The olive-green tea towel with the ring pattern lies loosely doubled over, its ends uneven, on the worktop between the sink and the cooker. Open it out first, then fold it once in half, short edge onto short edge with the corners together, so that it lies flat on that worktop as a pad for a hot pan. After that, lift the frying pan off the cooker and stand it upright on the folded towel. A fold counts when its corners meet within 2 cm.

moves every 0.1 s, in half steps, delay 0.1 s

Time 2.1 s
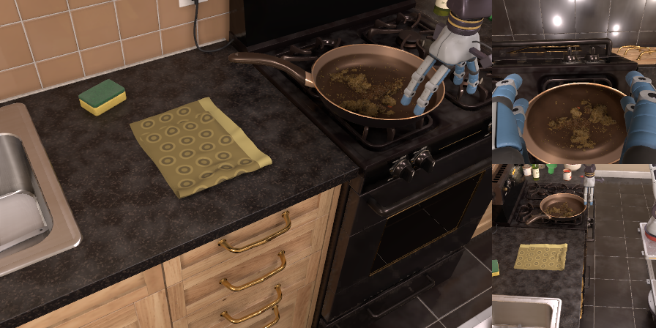C544 R602656464500600500413500450126t518426647i518574647m482574647r482426647e621548383

hold
B500504500
B500516500
B500531500
B500546500
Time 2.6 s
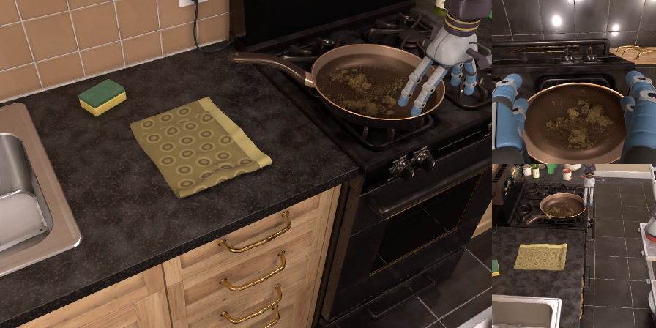C544 R599656462500600500413500450126t518426647i518574647m482574647r482426647e619548382

B500556500
B500562500
B500562500
B500556500
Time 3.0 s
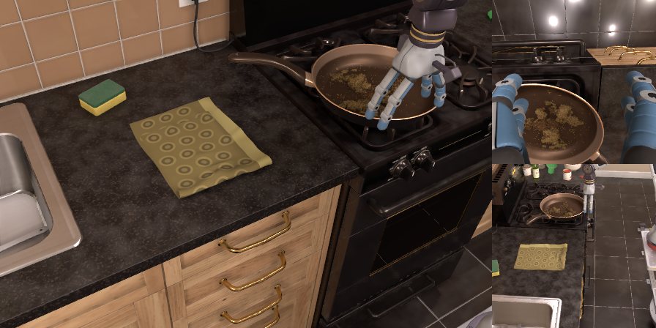C544 R576656449500600500413500450126t518426647i518574647m482574647r482426647e595548369

B500546500
B500533499
B500518499
hold
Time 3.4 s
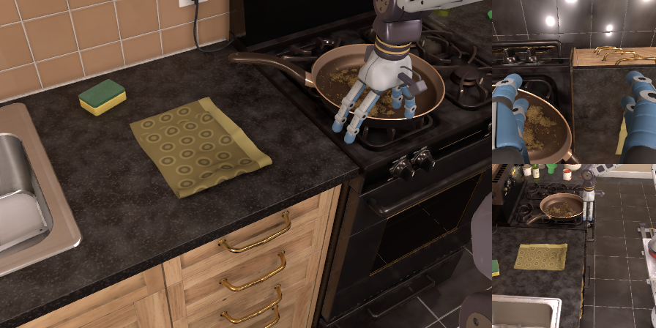C544 R563656442500600500413500450126t518426647i518574647m482574647r482426647e583548362

hold
hold
hold
hold
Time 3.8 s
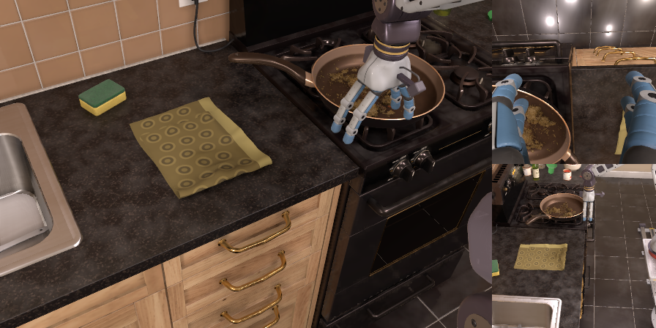C544 R563656442500600500413500450126t518426647i518574647m482574647r482426647e582548361

R484498506500490500500
R463496515500480500500
R439494525500466500500
R423490531500456500500
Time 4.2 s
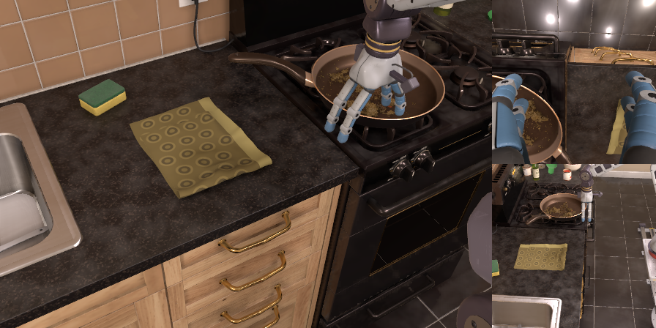C544 R559655444500600500418500443126t518426647i518574647m482574647r482426647e581549363

R410488536500450500500
R405488539500448500500
R402488540500446500500
R402490540500446500500
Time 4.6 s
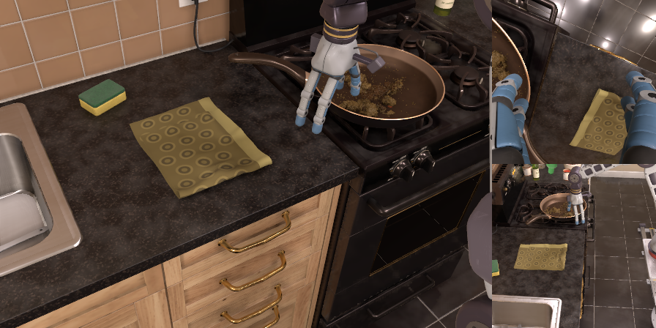C544 R538653452501600499448500415126t518426647i518574647m482574647r482426647e571554372

R403488538499446502500
R405490539499446502500
R405488539501446502500
R403490538502446501500
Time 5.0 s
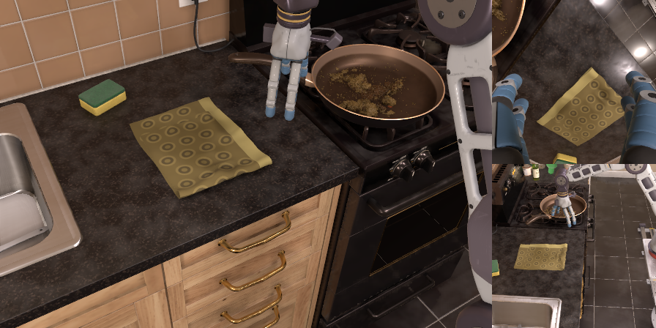C544 R520650459500600499479499402126t518426647i518574647m482574647r482426647e563559379

R403488538502446501500
R404490541500448500500
R409488538500450500500
R417490534499454502500
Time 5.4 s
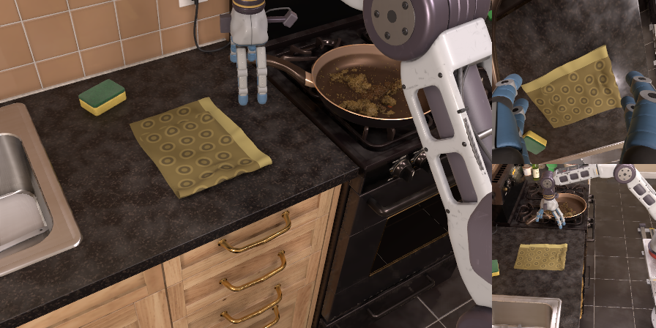C544 R500648467501600500517500401126t518426647i518574647m482574647r482426647e552570388

R435492526499464502500
R456496519500474500500
R477498510502486501500
hold
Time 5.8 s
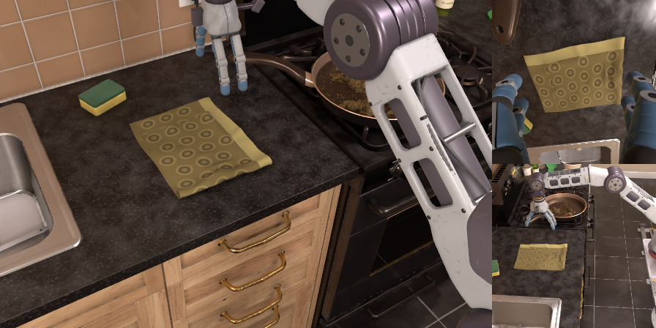C544 R488646472501600500541500409126t518426647i518574647m482574647r482426647e542582395

hold
hold
hold
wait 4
R495516495
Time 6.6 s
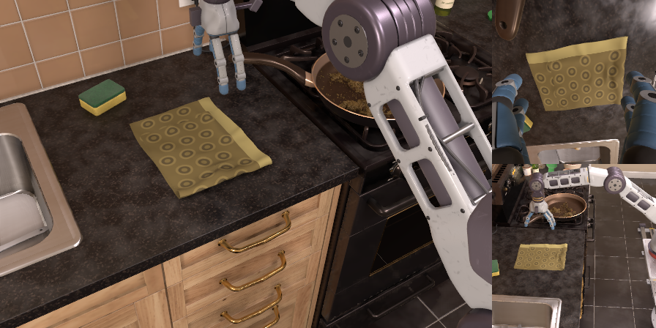C544 R488646472500600500541500409126t518426647i518574647m482574647r482426647e542582395

R489536489500498500500
R478562482500494500500
R473580476500494500500
R470592471500494500500
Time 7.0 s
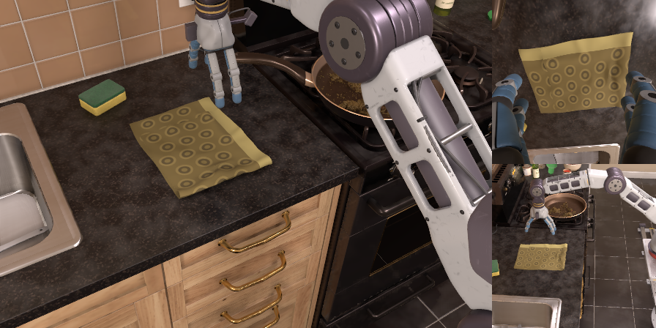C544 R485655470500600500543500410126t518426647i518574647m482574647r482426647e541582394

R469596469500492500500
R470592471500492500500
R474584474500494500500
R480566480
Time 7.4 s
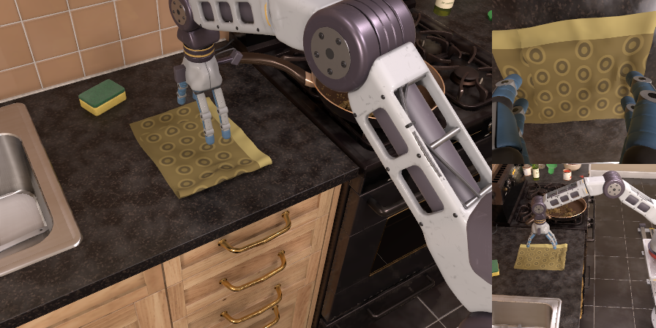C544 R479674464501600500547500412126t518426647i518574647m482574647r482426647e536585394

R487550488499498502500
R495536495
R499532498500498500500
R498530499
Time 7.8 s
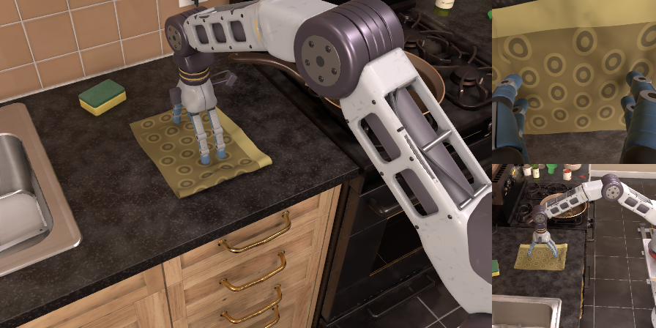C544 R477684462500600500548500413126t518426647i518574647m482574647r482426647e534588394

R498528499
R500518500
hold
hold
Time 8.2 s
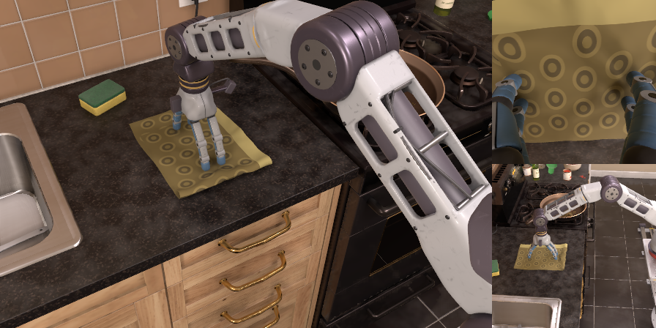C544 R476688462500600500549500413126t518426647i518574646m482574646r482426646e533589395

hold
R502506499500502500500
R509506498500514500500
R515506498500526500500
R519506497500534500500
R524506496500538500500
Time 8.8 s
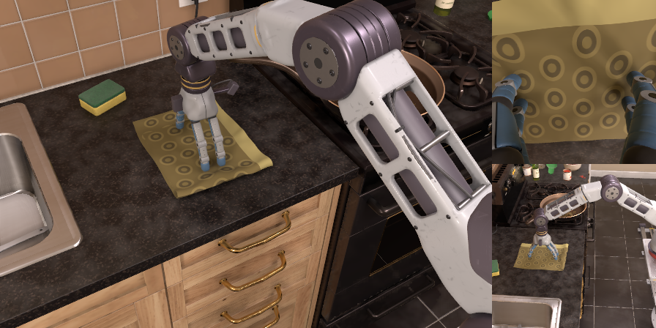C544 R478688461500600500539500408126t518425646i518574646m482575646r482425646e534588395

R524506496500540500500
R526506496500540500500m500499501
R524506496500540500500r500501501
R524506496500540500500t500501501i500499501m500498501
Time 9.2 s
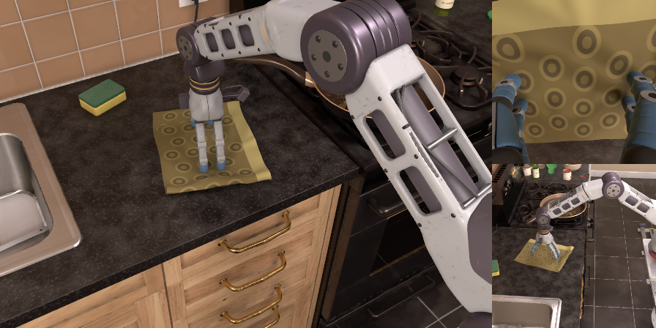C544 R482688461500600500516500401126t518425646i518574646m482575646r482425646e536586394

R524506496500540500500r500502501
R526506496500540500500t500502501
R526506496500540500500
R524508496501540498500m500497500
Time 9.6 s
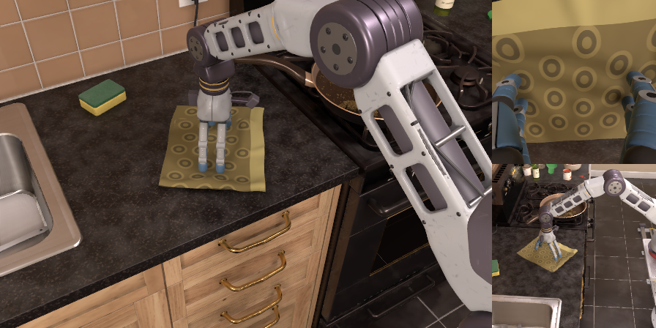C544 R487688460500600500485500401126t518426647i518574647m482575647r482426647e539582393

R524508496501540498500r500501500
R524508496500540500500t501501500i500498500
R526506496500542500500m500498501
R524506494500542500500
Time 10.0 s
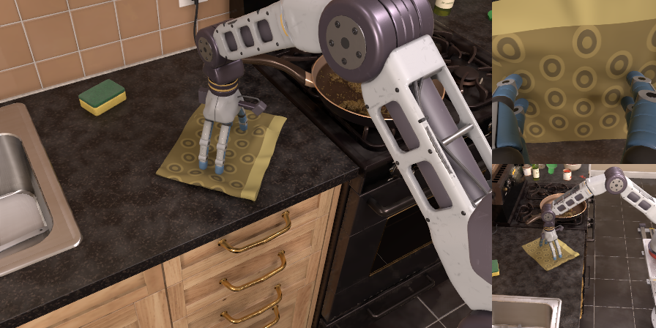C544 R492688459500600500459500409126t518426647i518574647m482573646r482426647e542580393

R524506496500540500500t500501500
R526506496500540500500
R525506498500540500500
R526506496498540499500
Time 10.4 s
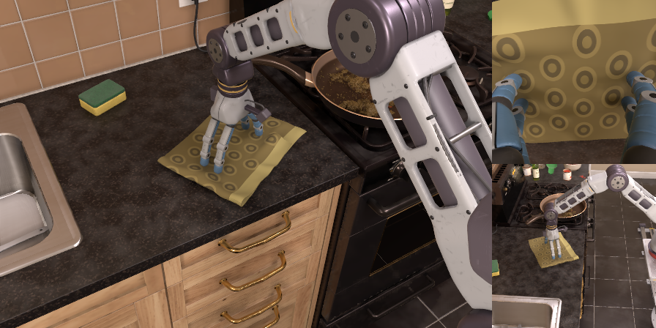C544 R496688459500600500438500421126t519426646i518574646m482574646r482426647e544578392

R524506496498540499500
R524506496500540500500
R522506495500538500500
R521506497498532499500i500498501
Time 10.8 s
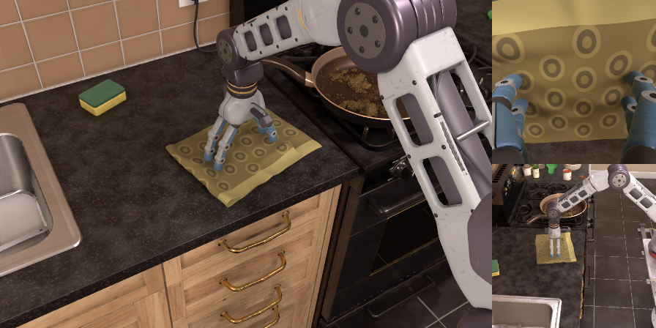C544 R501688458500600500420500441126t518426646i518574646m482574646r482426646e546576392

R513506499498520499500
R506504500m500498501
R502490499
R504474499i500498501m500498501
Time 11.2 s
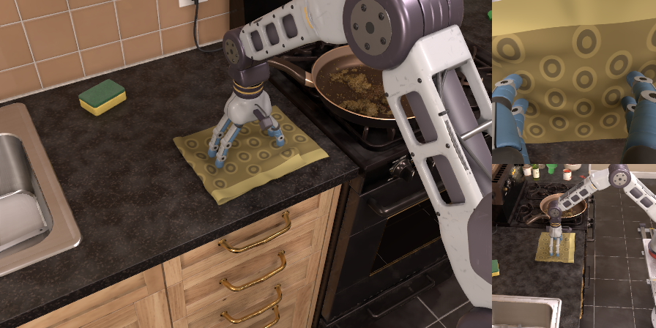C544 R503688458500600500412500453126t518426646i518574646m482574646r482426647e547575391

R515458500i500499501m500500501
R532450498t500499500i500501500m500501500r500499500
R555446496500498500500
R570450494500496500500m500501499
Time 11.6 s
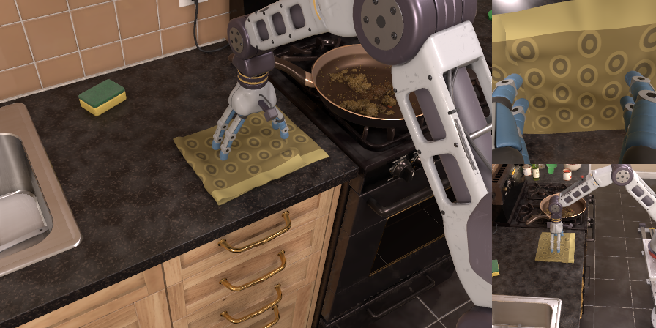C544 R506681458500600500412500453126t519427647i518573647m482573647r482427647e551571389

R576452495500496500500
R569458496
R553466495501498498500
R536478497
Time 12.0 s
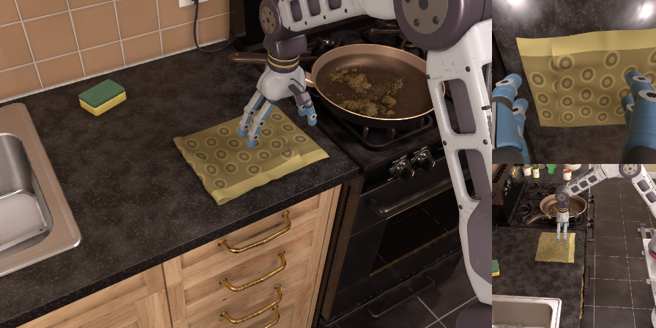C544 R521671457499600500413500451126t519426647i518574647m482574647r482426647e560563383

R519488499
R508496500
hold
hold
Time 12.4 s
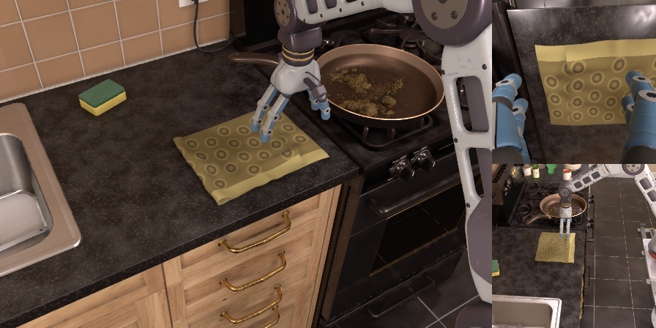C544 R526668456500600500413500451126t519426647i518574647m482574646r482426647e563561381

Rt500505500i500507497m500498500r500500499
Ri500515492m500492502r500506501
Rm500480505r500518505
Rm500480505r500520505
Ri500504498m500480504r500518504
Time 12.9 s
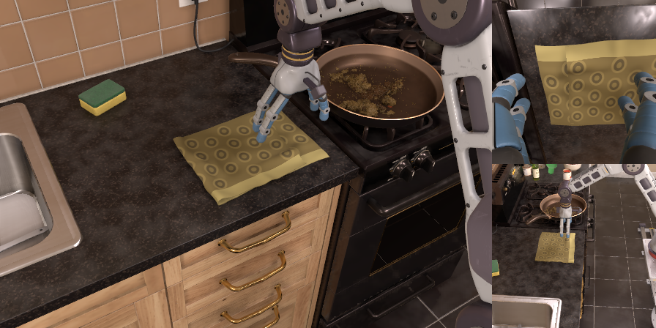C544 R526668456500600500413500451126t519431647i518586641m482562650r482435649e563561381

Rm500480502r500511501
Rm500480501r500508500
Rm500480499r500506499
Rm500480498r500506499
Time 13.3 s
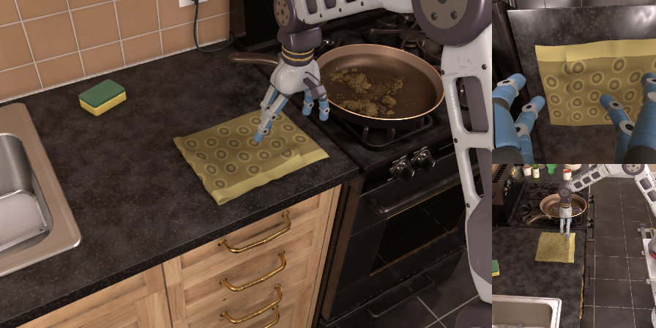C544 R526668456500600500413500451126t519431647i518589639m482541652r482450651e563561381

Rm500481497r500506499
Rm500483496r500506499
Rm500487496r500506498
R498504499500498500500r500506498
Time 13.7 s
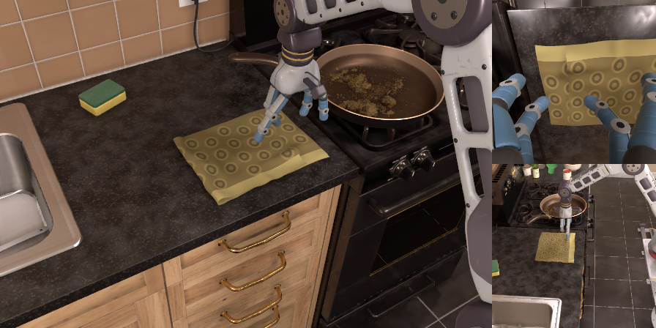C544 R526668456500600500413500451126t519431647i518589639m482519650r482457650e563561381

R491516504501498502500r500506498
R481530507503498505500r500506498
R473544509504496507500t500499500
R466552510504496509500
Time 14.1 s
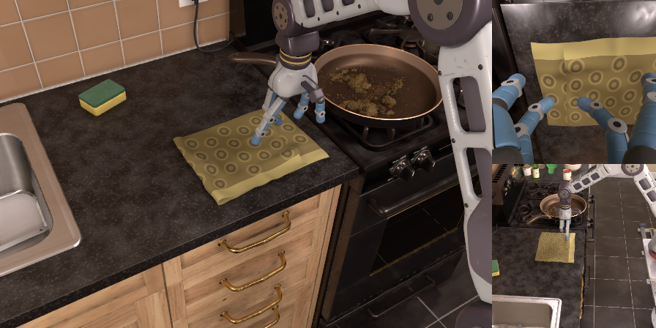C544 R524671457499600501413500450126t519431647i518589639m482511647r482465648e562562383

R468552510504496509500t500498500
R475546508504498507500
R486536505
R493530502
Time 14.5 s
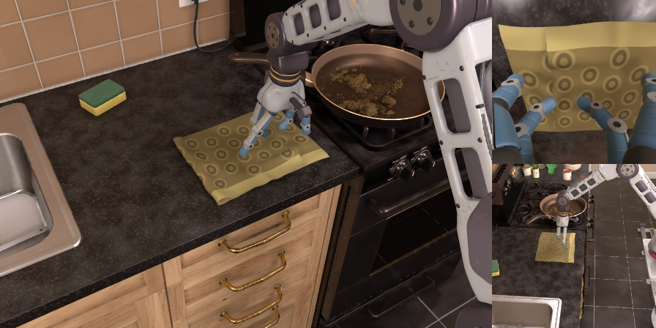C544 R518681459493600504415496448126t519429646i518589639m482511647r482467647e558566387

R498526501
R498526499
R500526500
R500524500
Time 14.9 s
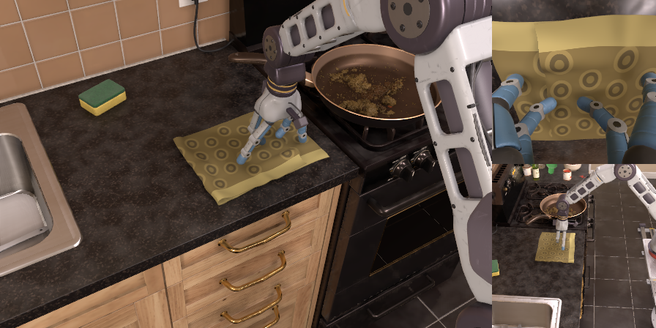C544 R517687459493600504415496448126t519428646i518589639m482511647r482467647e557569389

R500522500499498502500t500499500
Rt500497500
Rt499496500
Rt499497500
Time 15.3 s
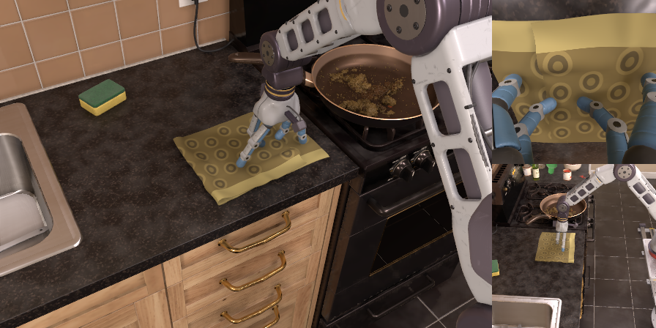C544 R517688459494600506415498447126t519426646i518589639m482511647r482467646e556569390

Rt499497500
Rt500504501
Rt501507502
Rt501508502
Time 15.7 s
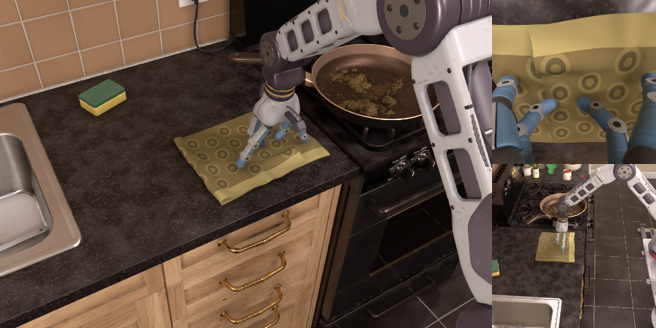C544 R517688459494600506415498447126t518421645i518589639m482511647r482467646e556569389

Rt501508502r500510501
Rr500512500
Rr500512500
Rt500505502r500513499
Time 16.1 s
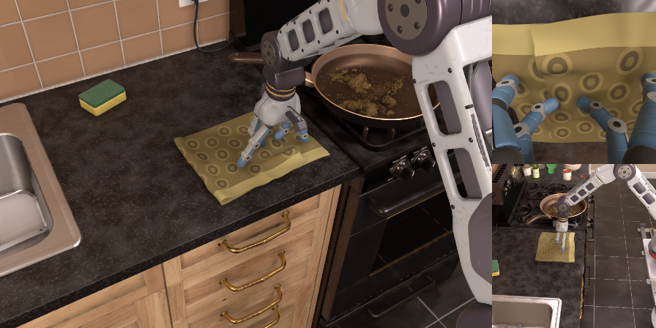C544 R517688460494600507415498447126t518424645i518589639m482511646r482473646e556569390

Rr500513499
Rr500513499
Rt500505502r500513498
Rr500513497
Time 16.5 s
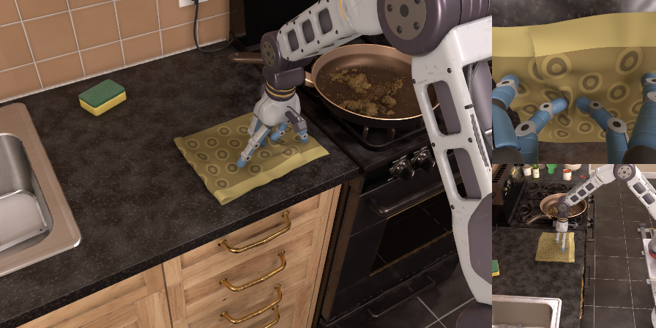C544 R517689460494600506415498447126t518423644i518589639m482510646r482484645e556569390

Rt501506504r500512497
Rr500510497
hold
Rt501507504
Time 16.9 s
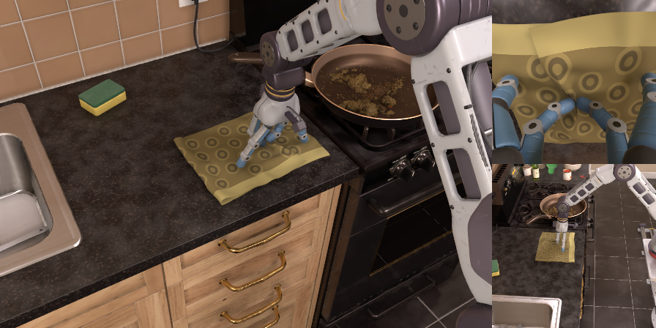C544 R516688459494600506415499447126t518422645i518589639m482510646r482494644e556569390

Rt501508504
Rt501509503
Rt501509502
Rt501508500
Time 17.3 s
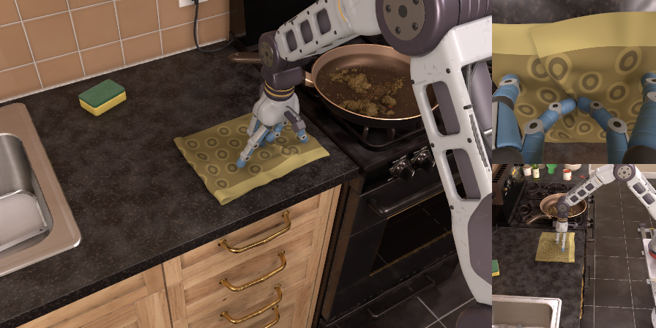C544 R517688460495600506415499447126t519423646i518589639m482511646r482495644e556569390

R501508498t501508499
R501494496t500509500
R497480495495502503500t500504502
R491468494496502499500t499500502
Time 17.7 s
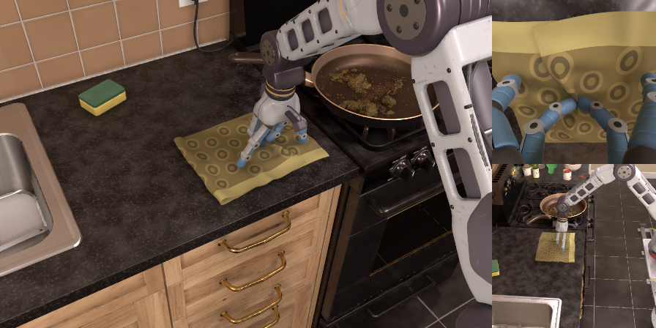C544 R517688459493600505415497447126t519430644i518589639m482512647r482496643e557569389

R485466494495500495500
R480470490492500490500t500499501
R482482491492500490500
Rt500499500
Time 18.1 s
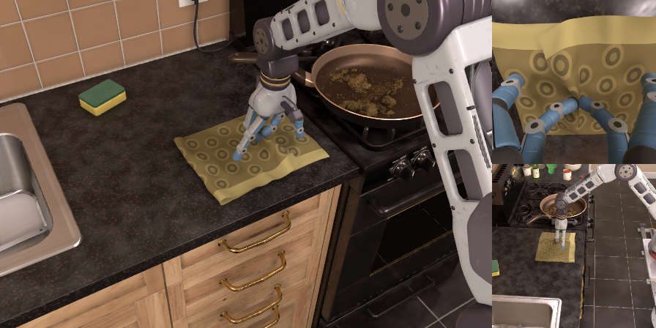C544 R513681457498600501415499447126t519428646i518589639m482512647r482497643e554569388

R498498499499500498500
hold
R500500500
hold
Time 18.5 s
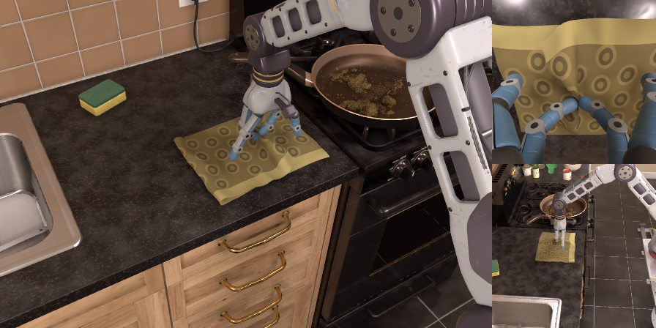C544 R513681457500600500415500447126t519428646i518589639m482512647r482497643e554569388

R491496494
R475488485
R453478473
R436470462
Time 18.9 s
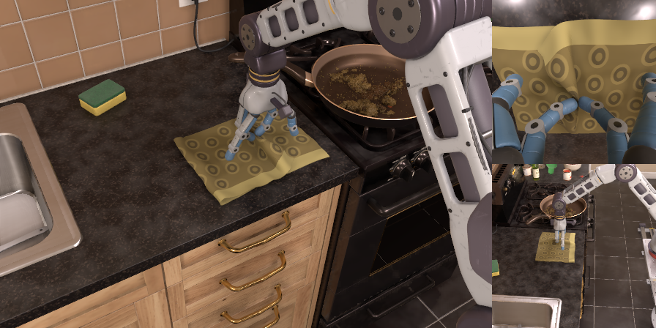C544 R510679455500600500415500447126t518427646i518589639m482512647r482497643e553568387

R424470453
R418478449
R416490449
R414498448
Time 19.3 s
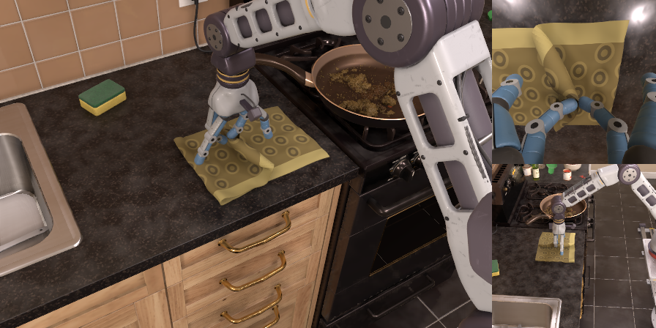C544 R492674444501600500415501447126t518427646i518589639m482512647r482497643e545567380

R414502448
R415504446
R414504448
R412506448
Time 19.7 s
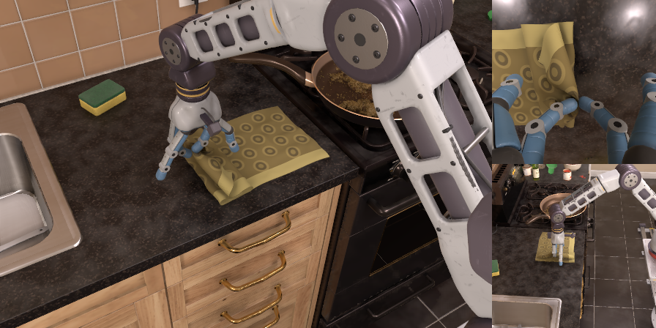C544 R474674433501600500415501447126t518427646i518589639m482512647r482497643e537570376

R414506448
R414504448
R418506449
R420512452
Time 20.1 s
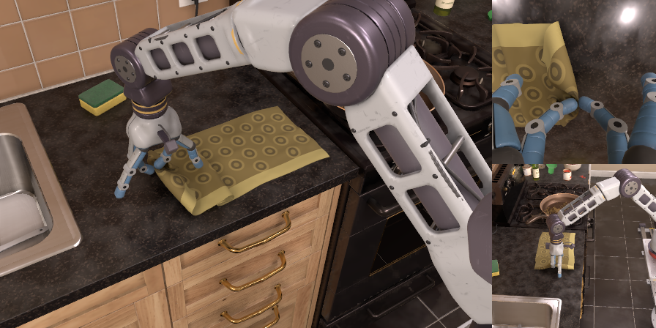C544 R457675422501600500415501447126t518427646i518589639m482512647r482497643e527575372

R433518457
R445524467499500502500
R455530474
R459536475
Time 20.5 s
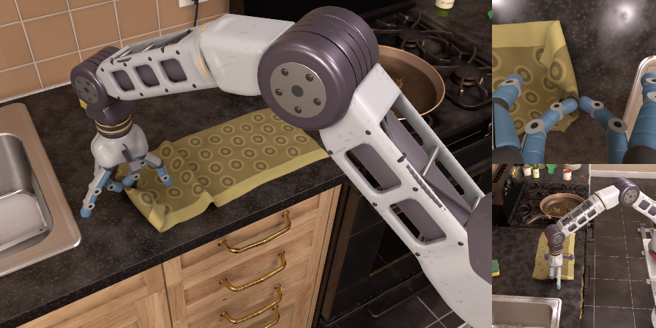C544 R445680415500600500415500447126t518427646i518589639m482512647r482497643e519581370

R462536478
R470532482
R479522486
hold
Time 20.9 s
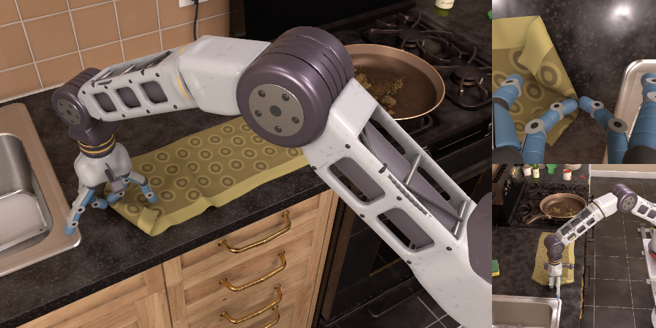C544 R439686411500600500415500447126t518427646i518589639m482513647r482497643e515586369

hold
hold
hold
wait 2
R500498500t500515502i500470508m500532500r500466505
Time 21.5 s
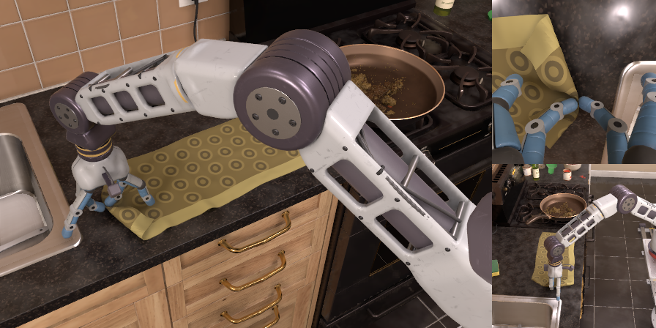C544 R438687411500600500415500447126t518427646i518589639m482513647r482497643e514586369

Rt500520500i500464507m500552495r500435499
R500496500t500514500i500472505m500548496r500440500
Rt500501499i500493500m500526498r500467498
R500496500t500492500i500506500m500510501r500489500
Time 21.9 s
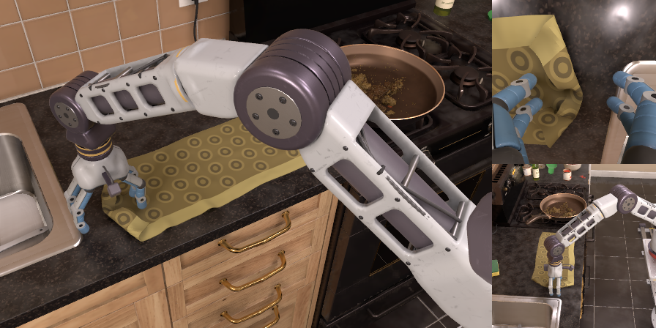C544 R438686411500600500415500447096t518444647i518557647m482561645r482438645e514586369

Rt500492500i500507500m500503502
R500496500i500505500
R500496500
R500488500
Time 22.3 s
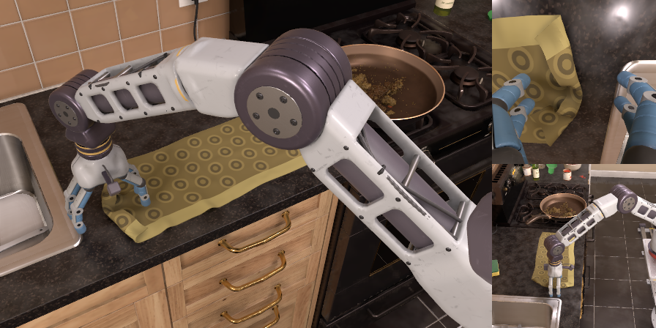C544 R438685411500600500415500447111t518436647i518563647m482564647r482436646e514586369

R500480500
R503464503
R508454508500496500500
R515458512500476500500
